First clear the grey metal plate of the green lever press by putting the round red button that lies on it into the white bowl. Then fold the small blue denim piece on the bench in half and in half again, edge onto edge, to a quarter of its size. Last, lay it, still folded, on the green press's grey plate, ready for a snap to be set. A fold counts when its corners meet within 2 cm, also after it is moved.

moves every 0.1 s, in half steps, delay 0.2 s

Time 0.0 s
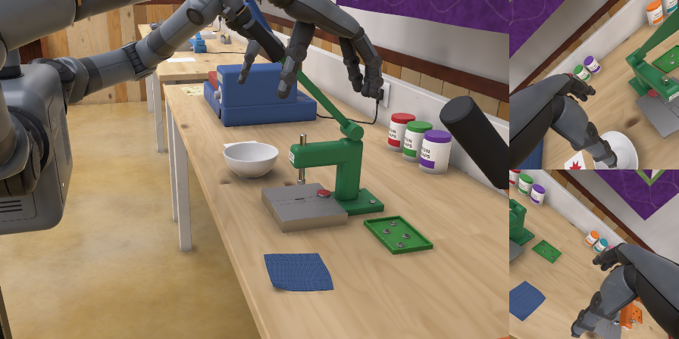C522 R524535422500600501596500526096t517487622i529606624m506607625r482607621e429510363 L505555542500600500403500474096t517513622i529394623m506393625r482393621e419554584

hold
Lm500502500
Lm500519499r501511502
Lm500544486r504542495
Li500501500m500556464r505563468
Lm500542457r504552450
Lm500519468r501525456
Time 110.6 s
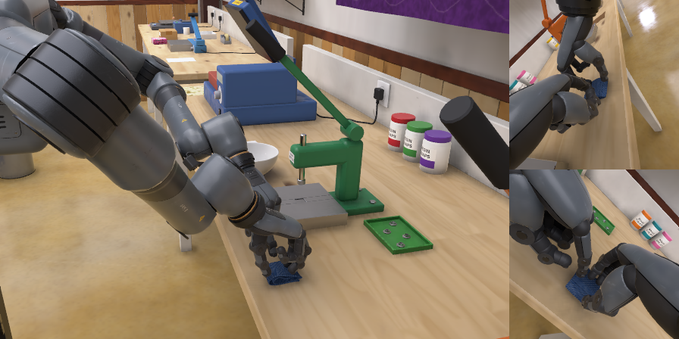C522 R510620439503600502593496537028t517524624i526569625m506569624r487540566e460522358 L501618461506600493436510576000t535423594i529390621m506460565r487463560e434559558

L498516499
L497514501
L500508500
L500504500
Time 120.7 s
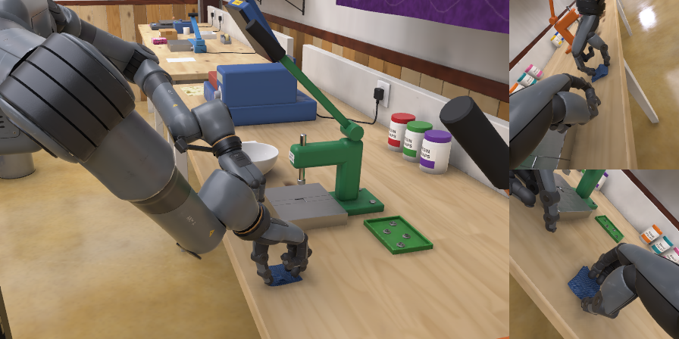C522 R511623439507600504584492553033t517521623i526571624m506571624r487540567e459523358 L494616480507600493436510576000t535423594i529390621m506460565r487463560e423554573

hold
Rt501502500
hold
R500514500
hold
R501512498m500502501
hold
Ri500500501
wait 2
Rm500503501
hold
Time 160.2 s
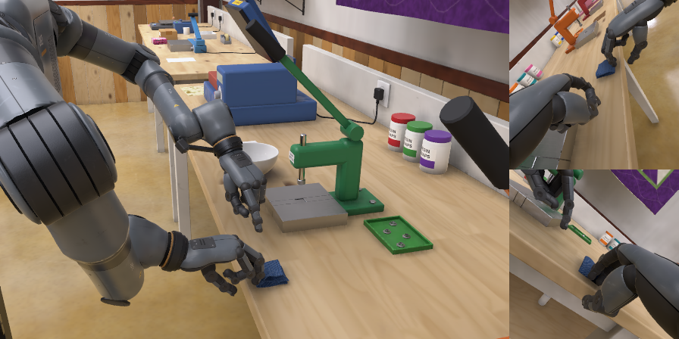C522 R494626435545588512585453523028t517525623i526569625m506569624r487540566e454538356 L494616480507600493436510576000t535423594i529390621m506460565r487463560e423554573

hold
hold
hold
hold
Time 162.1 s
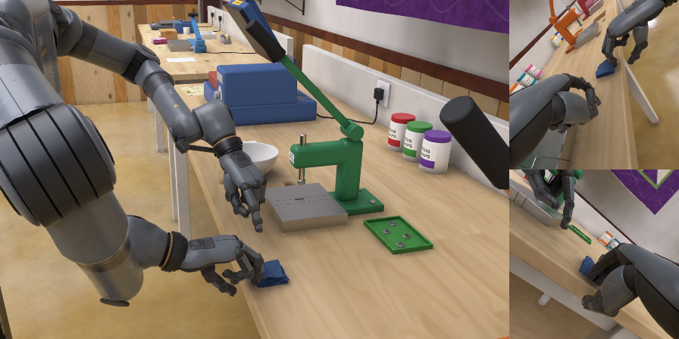C522 R494626435545588512585453523028t517525623i526569625m506569625r487540566e454538356 L494616480507600493436510576000t535423594i529390621m506460565r487463560e423554573

R494476499
R494476499
R495478498
R496486498
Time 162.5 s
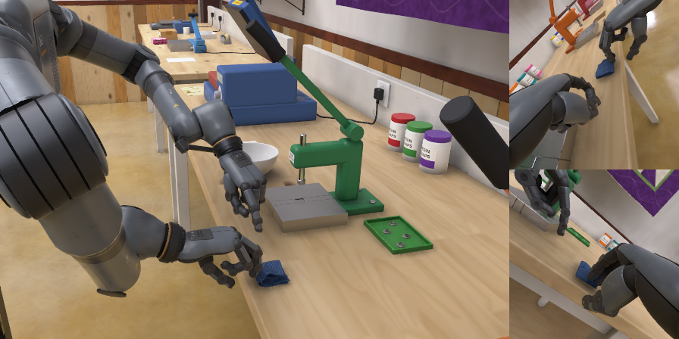C522 R493621435545588512585453523027t517525623i525569625m506569624r487540566e453535354 L494616480507600493436510576000t535423594i529390621m506460565r487463560e423554573

R498496499
hold
hold
R502502501501500492500t500497500i500503500m500503500
R503504499505500485500t500492500i501508500m500508500
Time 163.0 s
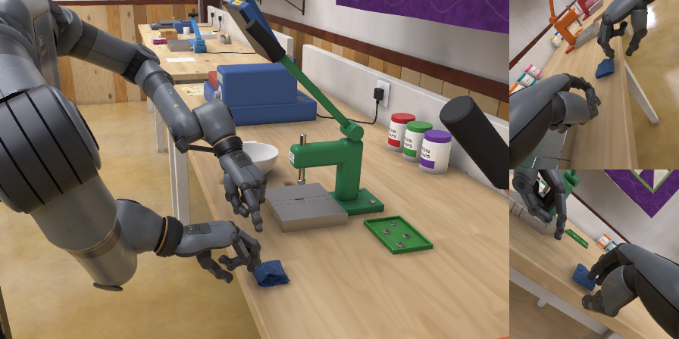C522 R492619435545588512585453523027t517525623i525569625m506569624r487540566e452533353 L494616480507600493436510576000t535423594i529390621m506460565r487463560e423554573

R503504499505500478500
R504506502508500473500
R505514502509500471500e513542519
R505518502508500473500
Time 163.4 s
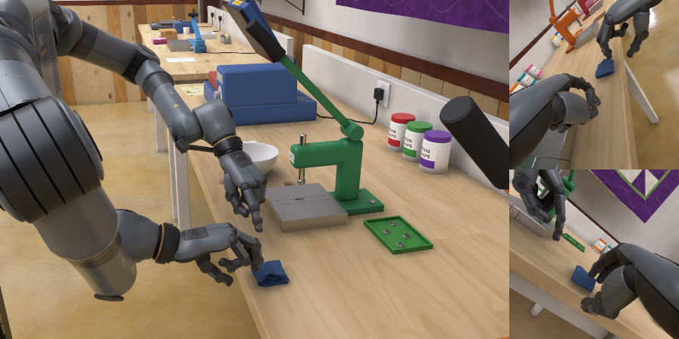C522 R493619435554583514580444522040t517519623i526575625m506575624r487540566e452537354 L494616480507600493436510576000t535423594i529390621m506460565r487463560e423554573

R505518502505500478500
R504514502504500482500
R502508501
hold
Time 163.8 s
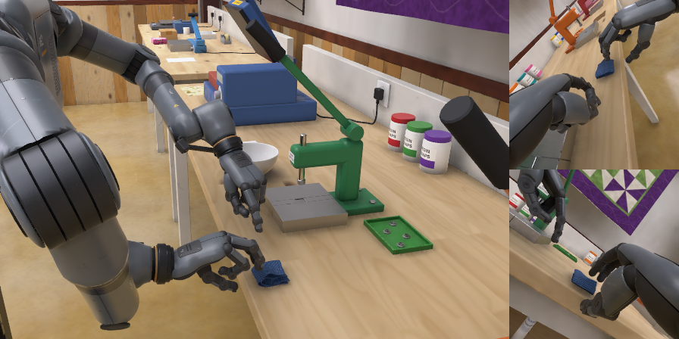C522 R495622435569570519568429518043t517517623i526577625m506577624r487540566e454546358 L494616480507600493436510576000t535423594i529390621m506460565r487463560e423554573

hold
hold
R500504500
R500508500
R500510500
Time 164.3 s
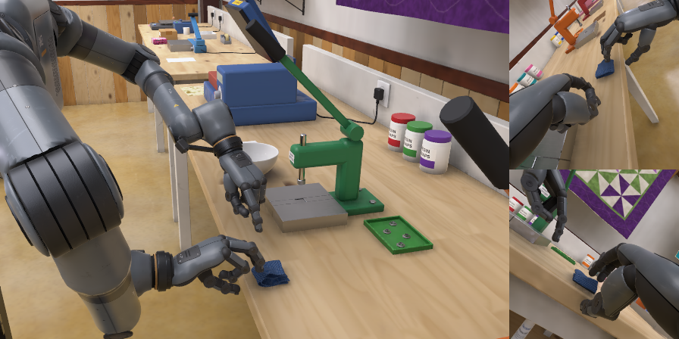C522 R495623436572567519565426518043t517517623i526577625m506577624r487540566e454548359 L494616480507600493436510576000t535423594i529390621m506460565r487463560e423554573

R500510500
R500510500
R500508500
R500508500
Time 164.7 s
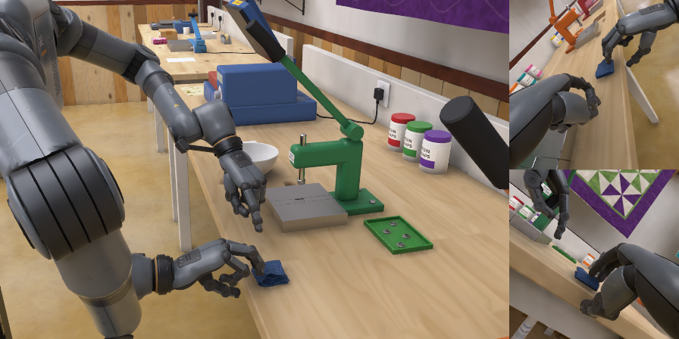C522 R495625436572567519565426517043t517517623i526577625m506577624r487540566e454550360 L494616480507600493436510576000t535423594i529390621m506460565r487463560e423554573

R500510500
R500510500
R500510500
R498510499
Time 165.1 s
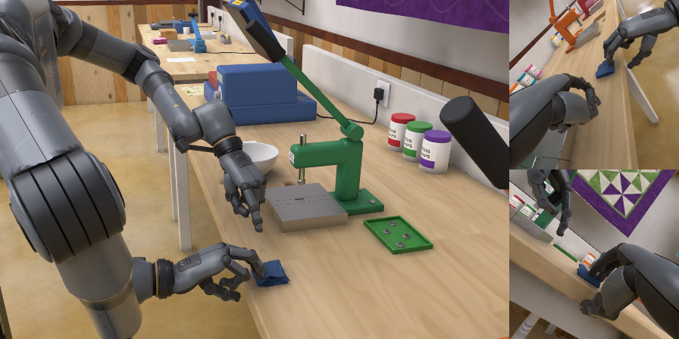C522 R495627436572567519565426518043t517517623i526577625m506577624r487540566e454551360 L494616480507600493436510576000t535423594i529390621m506460565r487463560e423554573

R497510501
R499510502
R500500500
hold
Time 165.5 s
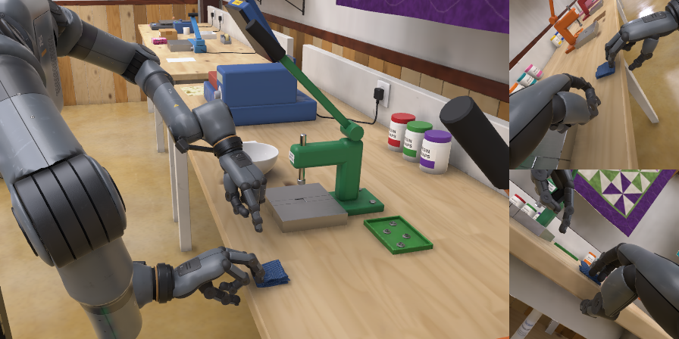C522 R495629436572567519564426517044t517517623i526577625m506578624r487540566e454552361 L494616480507600493436510576000t535423594i529390621m506460565r487463560e423554573

hold
hold
Rm500498501
R500500500
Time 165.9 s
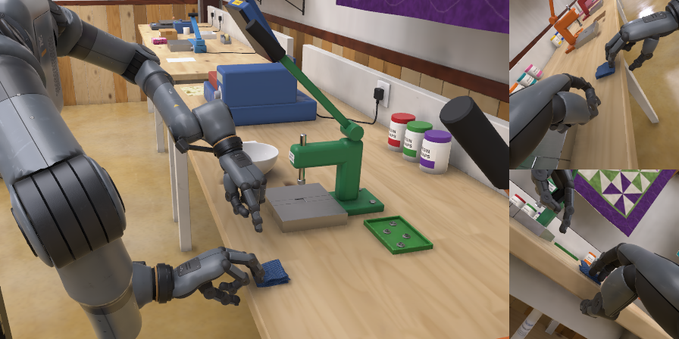C522 R495629436572567519565426517044t517517623i526577625m506578624r487540566e454552361 L494616480507600493436510576000t535423594i529390621m506460565r487463560e423554573

hold
R498500499m500498500
R492502499
R486502496
R484500497m500499499
R482500496
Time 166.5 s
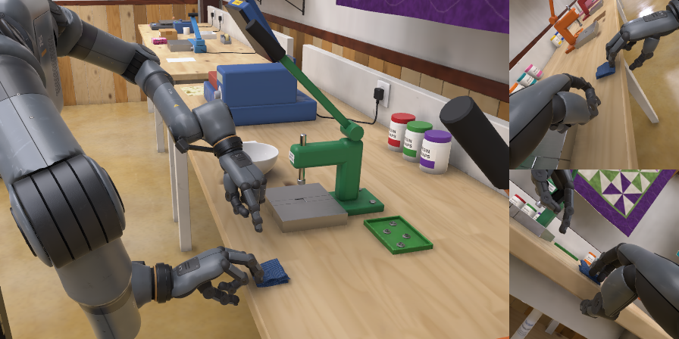C522 R494629435572567519565426518044t517517623i526577625m506577625r487540566e454552361 L494616480507600493436510576000t535423594i529390621m506460565r487463560e423554573

R482500496
R483500494m500501500
R483500494
R485496495502500496500
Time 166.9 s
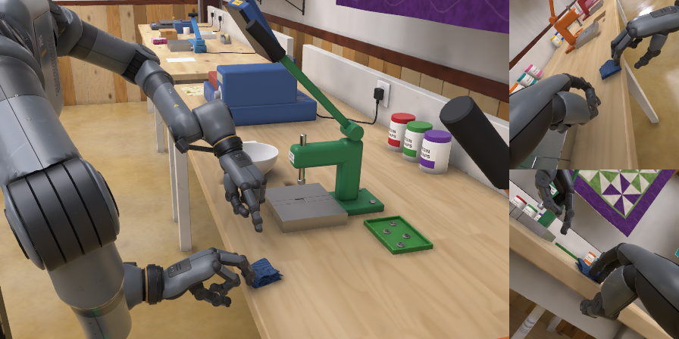C522 R491629435572567519565426517043t517517623i526577625m506576624r487540566e453553360 L494616480507600493436510576000t535423594i529390621m506460565r487463560e423554573

R488490497503500493500
R494484499504500486500
R500482500503500484500
R505484502504500482500
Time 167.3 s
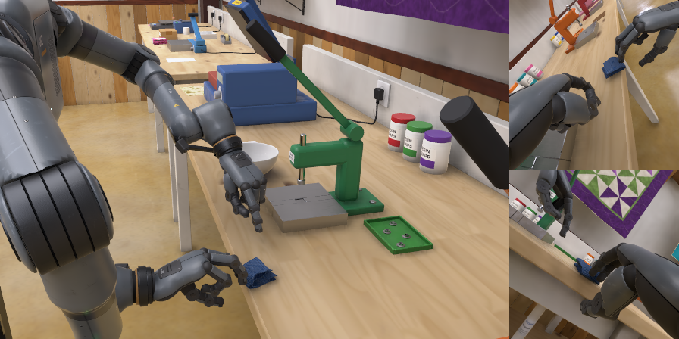C522 R488628433573565520563424517044t517517623i526577625m506577624r487540566e451553359 L494616480507600493436510576000t535423594i529390621m506460565r487463560e423554573

R509488504506500483500
R507494503503500488500
hold
hold
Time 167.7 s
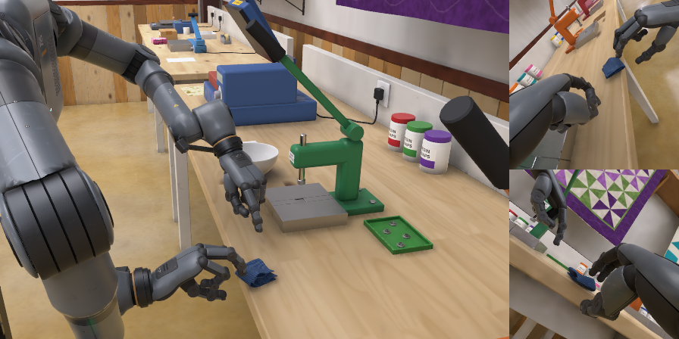C522 R489624434581555522553416514043t517517623i526577625m506577624r487540566e451556360 L494616480507600493436510576000t535423594i529390621m506460565r487463560e423554573

hold
hold
L508500488
L516500474
L524500460
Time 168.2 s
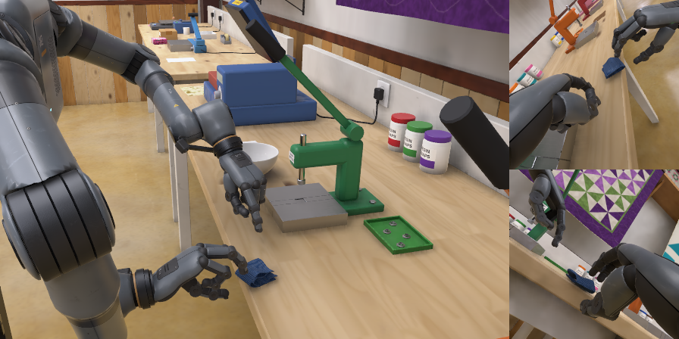C522 R489624434582553522551415514043t517517623i526577625m506577624r487540566e451556361 L494616480507600493436510576000t535423594i529390621m506460565r487463560e423554573

L529500454
L532500449
L532500444
L526506442
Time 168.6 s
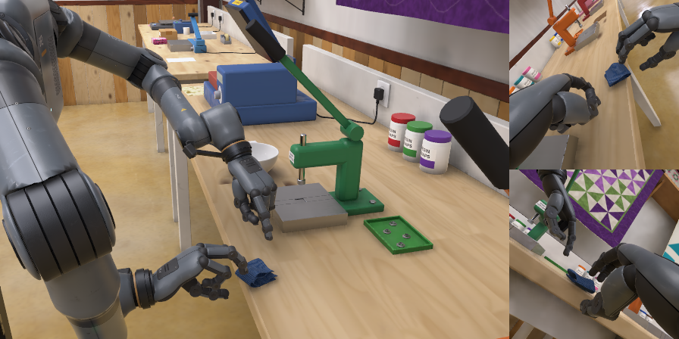C522 R489624434582553522551415514043t517517623i526577625m506577624r487540566e451556361 L500616472506600493436510576000t535423594i529390621m506460565r487463560e429557567

L521510444
L515518452
L509522465
L504524482
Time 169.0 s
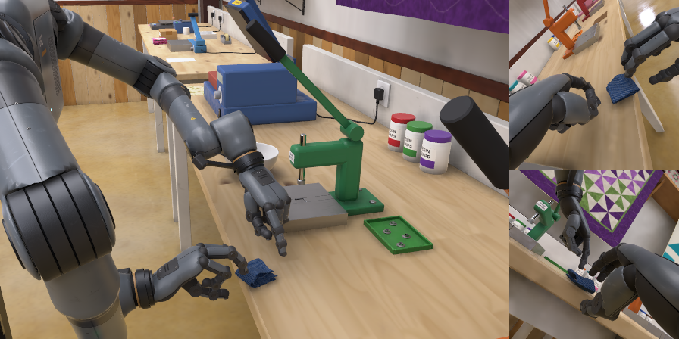C522 R489624434582553522551415514043t517517623i526577625m506577624r487540566e451556361 L506618460506600493436509576000t535423594i529390621m506460565r487463560e436559556

L500522496
L499514502
hold
hold
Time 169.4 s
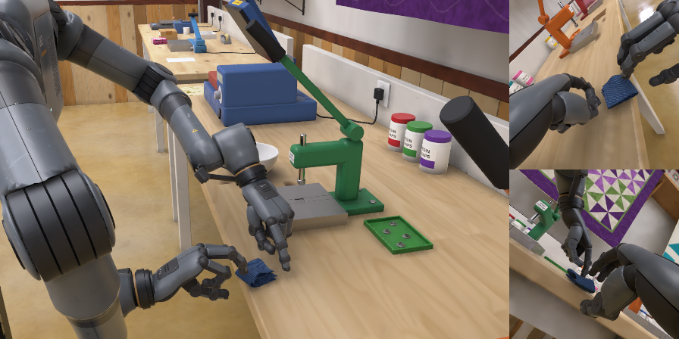C522 R489624434582553522551415514043t517517623i526577625m506577624r487540566e451556361 L507623456506600493436509576000t535423594i529390621m506460565r487463560e437562550

hold
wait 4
L502500501
L502504501
L500506500
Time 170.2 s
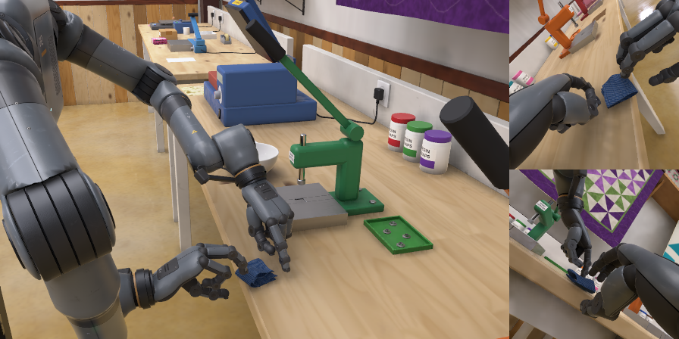C522 R489624434582553522551415514043t517517623i526577625m506577624r487540566e451556361 L507623456507600493436510576000t535423594i529390621m506460565r487463560e437563550

L498508499
L500508500
L500508500
L499508502
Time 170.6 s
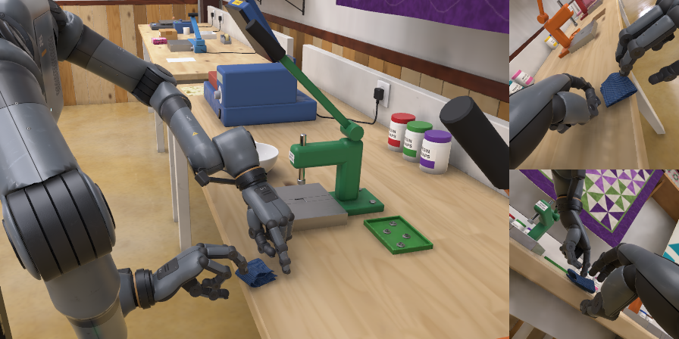C522 R489624434582553522551415514043t517517623i526577625m506577624r487540566e451556361 L507624456507600493436510576000t535423594i529390621m506460565r487463560e437563550

L497508501
L500508500
L500508500
L500506500
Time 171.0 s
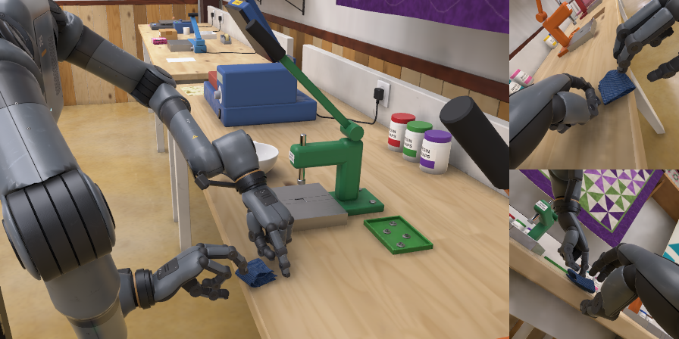C522 R489624434582553522551415514043t517517623i526577625m506577624r487540566e451556361 L507626456507600493436510576000t535423594i529390621m506460565r487463560e436564550

L500500500
L500498500
hold
hold
